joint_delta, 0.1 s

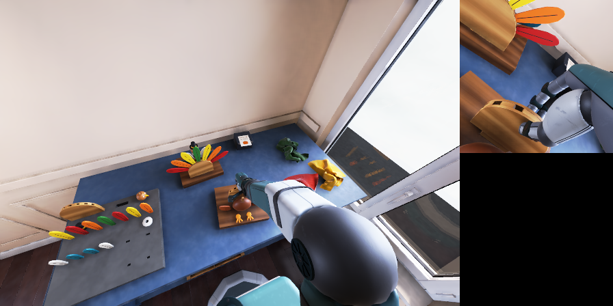R joints -81 36 112 -7 1, 136 566 155, 0 3 -100, 17 99 3, 10, tips 16 34 124, 22 59 125, 4 60 125. Torso joints 667. Base. Head 70 50. Camera -34 246 855, 22 60 -77, 94 -34 0

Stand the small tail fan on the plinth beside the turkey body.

R500504502494500490t502516495i499490497m500495498
